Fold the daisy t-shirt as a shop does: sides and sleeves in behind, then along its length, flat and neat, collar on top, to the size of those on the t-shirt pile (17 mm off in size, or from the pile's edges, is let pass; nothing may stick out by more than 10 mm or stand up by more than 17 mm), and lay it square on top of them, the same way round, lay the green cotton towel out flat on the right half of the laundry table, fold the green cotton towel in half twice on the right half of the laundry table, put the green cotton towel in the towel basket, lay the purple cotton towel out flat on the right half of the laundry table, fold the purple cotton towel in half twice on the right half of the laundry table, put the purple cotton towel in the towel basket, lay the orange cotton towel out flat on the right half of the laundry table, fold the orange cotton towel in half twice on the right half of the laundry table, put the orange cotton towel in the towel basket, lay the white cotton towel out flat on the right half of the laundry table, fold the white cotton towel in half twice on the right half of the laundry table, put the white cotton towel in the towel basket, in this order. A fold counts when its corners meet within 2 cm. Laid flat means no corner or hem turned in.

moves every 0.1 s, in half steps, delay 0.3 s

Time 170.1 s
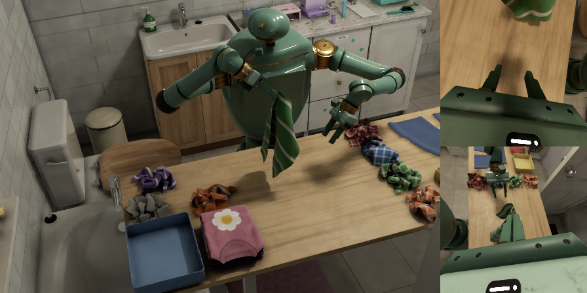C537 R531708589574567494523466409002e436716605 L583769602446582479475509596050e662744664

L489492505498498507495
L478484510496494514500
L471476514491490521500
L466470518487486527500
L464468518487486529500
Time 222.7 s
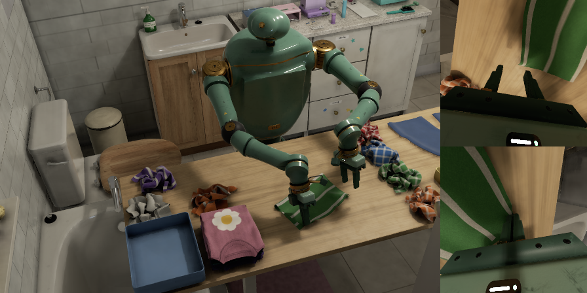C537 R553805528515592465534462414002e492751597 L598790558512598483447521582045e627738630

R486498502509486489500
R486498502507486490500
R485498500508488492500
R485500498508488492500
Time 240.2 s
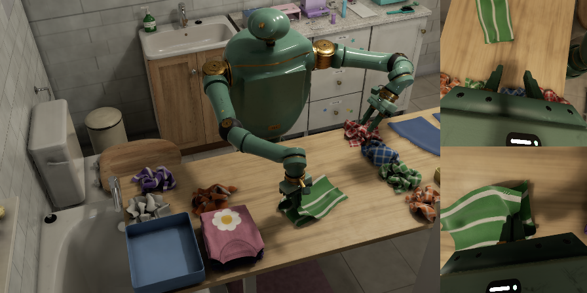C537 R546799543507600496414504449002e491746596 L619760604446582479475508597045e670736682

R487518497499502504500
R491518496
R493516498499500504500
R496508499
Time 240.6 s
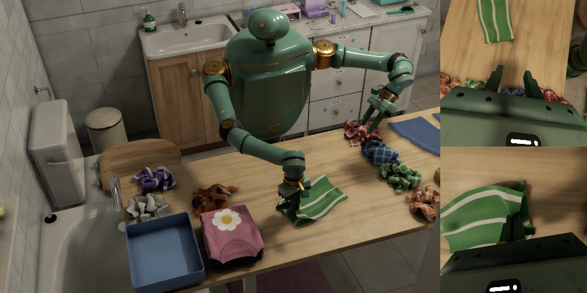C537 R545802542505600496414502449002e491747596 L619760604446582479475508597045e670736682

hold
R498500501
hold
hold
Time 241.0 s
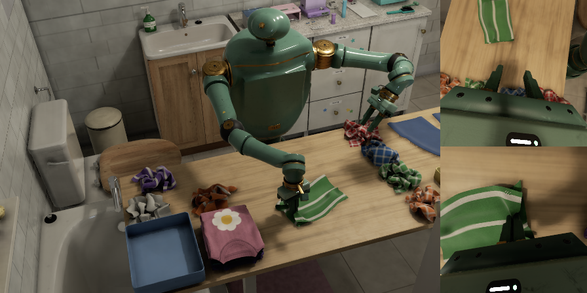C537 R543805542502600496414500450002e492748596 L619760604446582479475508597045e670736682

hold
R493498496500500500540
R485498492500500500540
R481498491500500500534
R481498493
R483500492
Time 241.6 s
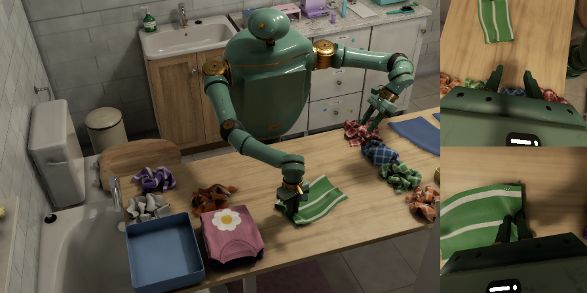C537 R542805541502600496414500450029e492748596 L619760604446582479475508597045e670736682

R483500490
R480500489
R482500488
R483500490
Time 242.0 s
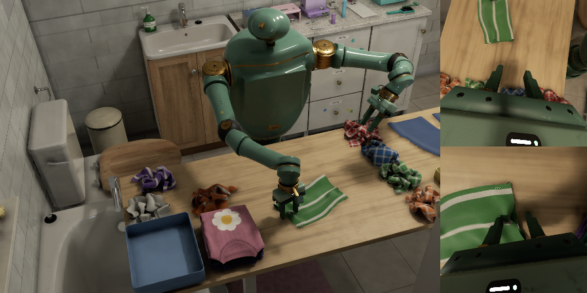C537 R538805539502600496414500450048e490748596 L619760604446582479475508597045e670736682

R483496492
R485490492
R492484494
R500478500
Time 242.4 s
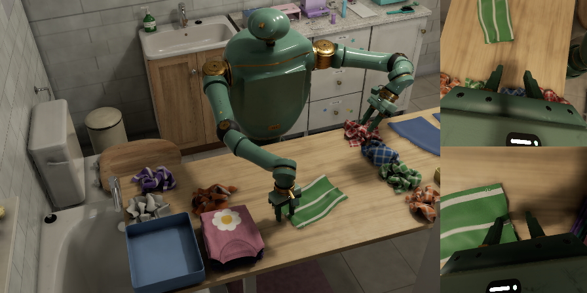C537 R535805537502600496414500450048e489748596 L619760604446582479475508597045e670736682

R508474508e495484495
R521482515
R529492521
R536498523
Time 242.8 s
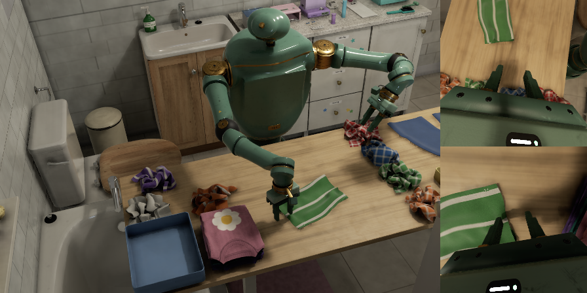C537 R534801536502600496414500450048e488747595 L619760604446582479475508597045e670736682

R533500522
R521500515
hold
hold
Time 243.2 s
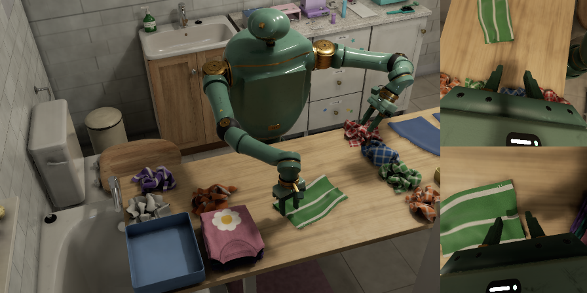C537 R540800540502600496414500450048e489745595 L619760604446582479475508597045e670737682

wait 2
R503508503
R507516504
R509520504
R509516502
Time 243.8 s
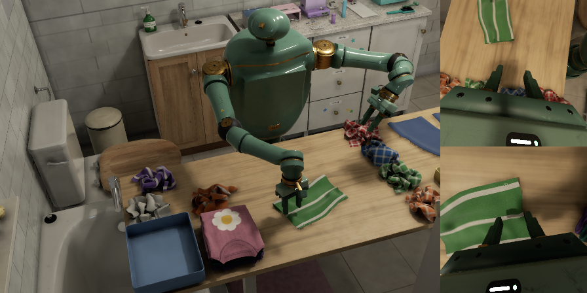C537 R542800541502600496414500450048e490746595 L619760604446582479475508597045e670736682

R504514501
R501512502499500498500
R501512502
R500510500
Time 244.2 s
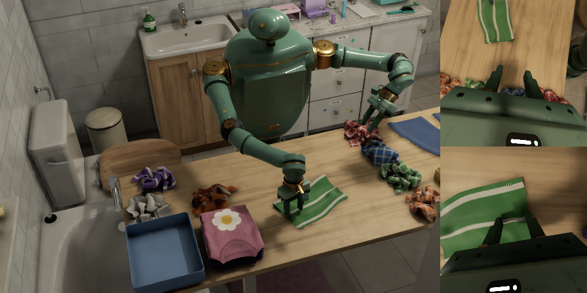C537 R544804541502600496414500450048e492747596 L619760604446582479475508597045e670737682

hold
hold
hold
hold
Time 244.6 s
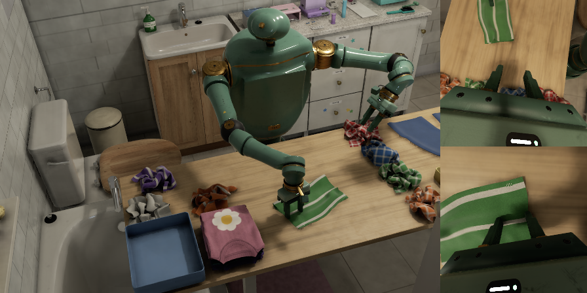C537 R544807541503600496414500450048e492749596 L619760604446582479475508597045e670736682

hold
R501502502500500500497
hold
R502500501500500500497
R503500503500500500497
R503500503500500500497
R503500503500500500497
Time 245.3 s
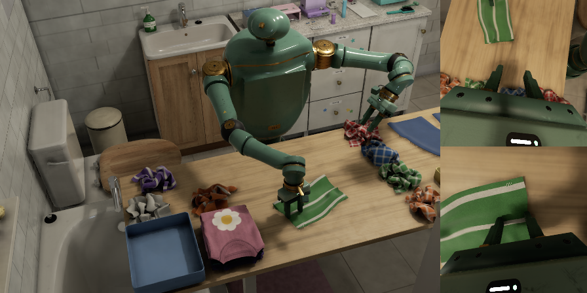C537 R544807541502600496414500450043e493749596 L619760604446582479475508597045e670736682

R505500503499500498497
R505500503499500498497
R505500503500500500497
R505500505500500500497
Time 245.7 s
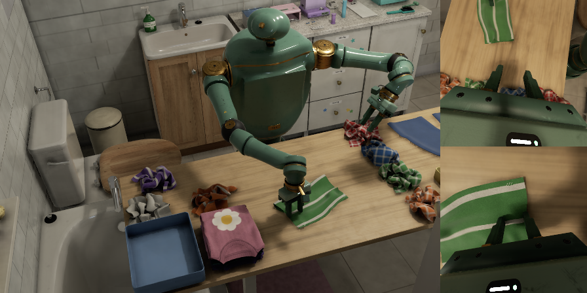C537 R545807542502600495414500450038e493748597 L619760604446582479475508597045e670737682

R504500505500500500497
R503500503502500499497
R503500503502500499497
R505500503500500500497
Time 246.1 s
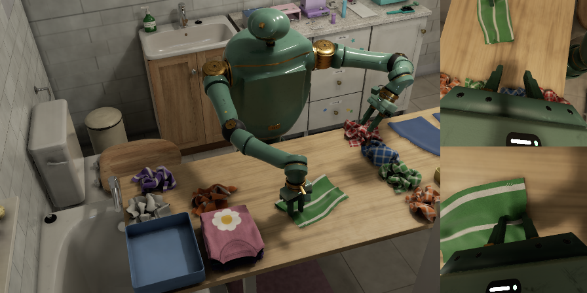C537 R546807542502600495414500450032e494749597 L619760604446582479475508597045e670737682

R503500503500500500497
R503500503499500498497
R503502503499500498497
R503502503500500500497
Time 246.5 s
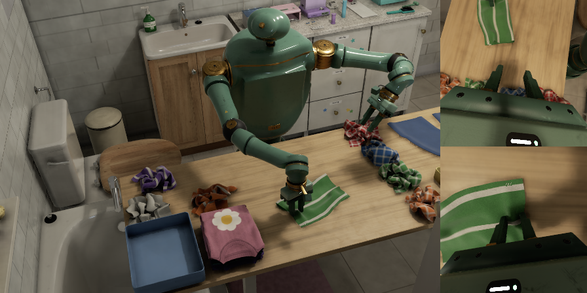C537 R546807543502600496414500450026e494748597 L619760604446582479475508597045e670737682

R505500503500500500497
R505500503500500500497
R505502505500500500497
R504502505500500500497
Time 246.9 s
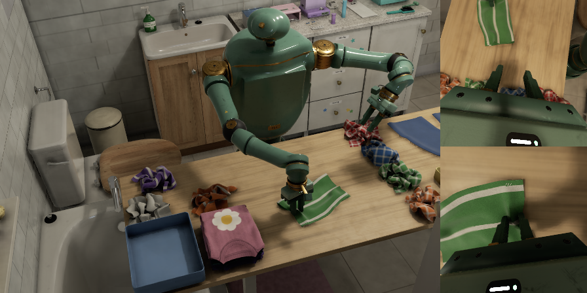C537 R547807543503600496414500450020e494749597 L619760604446582479475508597045e670736682

R504502505500500500497
R503502503500500500497
R503502503500500500497
R502502501500500500497
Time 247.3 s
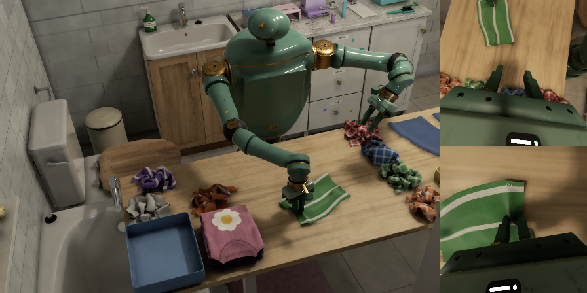C537 R548807544502600495414500450015e495749597 L619760604446582479475508597045e670736682

R501502502499500498497
R501502502
R501502502502500499497
hold
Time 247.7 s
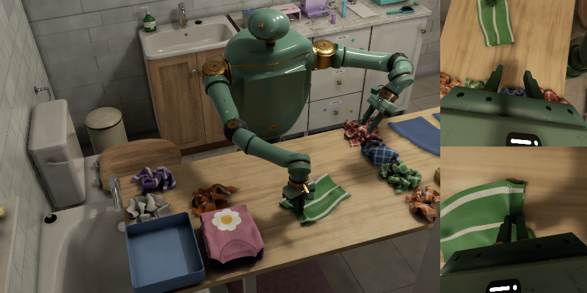C537 R548807544502600495414500450009e495749597 L619760604446582479475508597045e670737682

R500502500500500500497
hold
hold
R501502502500500500504
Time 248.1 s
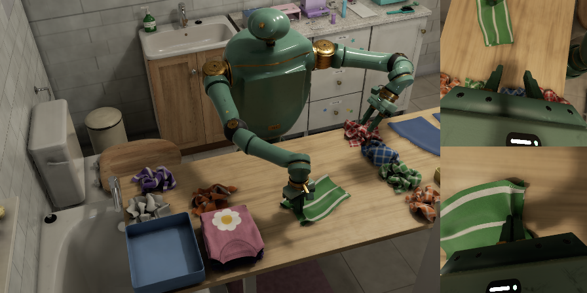C537 R549807544503600496413500450002e495749597 L619760604446582479475508597045e670737682

R501494502
R503484503
R505474505498500499500
R508472506
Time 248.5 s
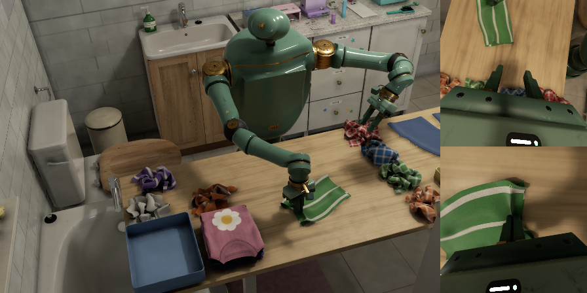C537 R549807544503600496413500450002e495749597 L619760604446582479475508597045e670737682

R508474506
R508474506
R505480505
hold
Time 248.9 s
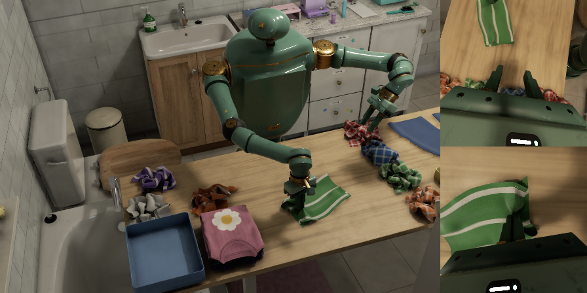C537 R550802545503600494413500450002e494747596 L619760604446582479475508597045e670736682

hold
hold
hold
hold
hold
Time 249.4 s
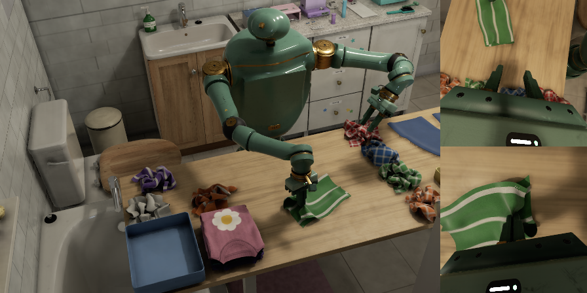C537 R551799546503600495413500450002e495746596 L619760604446582479475508597045e670736682

hold
R500500500
R498510499
R495520497
R493526496
R492524494502500499500
R495514497
hold
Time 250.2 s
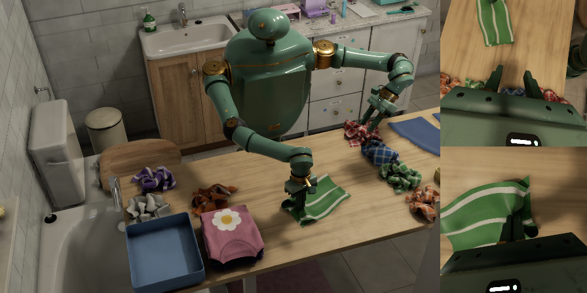C537 R550802545503600495413500450002e495747597 L619760604446582479475508597045e670736682

hold
R498498501
R498498501500500500540
R495498497500500500540
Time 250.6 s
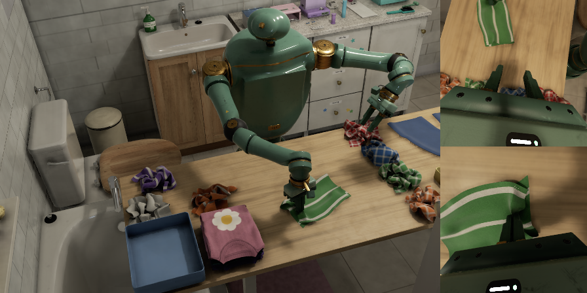C537 R550805545503600496414501450002e495748597 L619760604446582479475508597045e670736682

R488498493500500500540
R483500490500500500521
R483500490
R483500490
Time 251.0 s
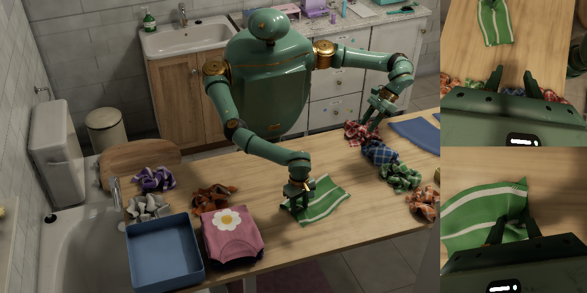C537 R548804544503600496414501450051e495748597 L619760604446582479475508597045e670736682

R483498490
R483498490
R483498490
R481498491
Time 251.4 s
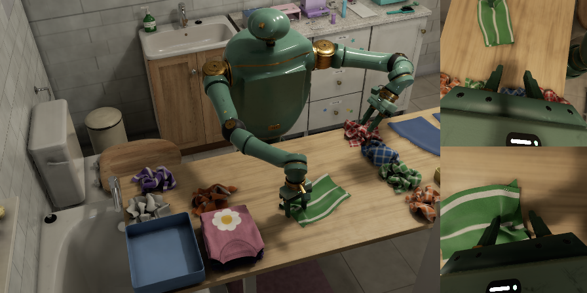C537 R545805542503600496414501450062e494748597 L619760604446582479475508597045e670737682

R478498489
R478498489
R481498491
R488494493
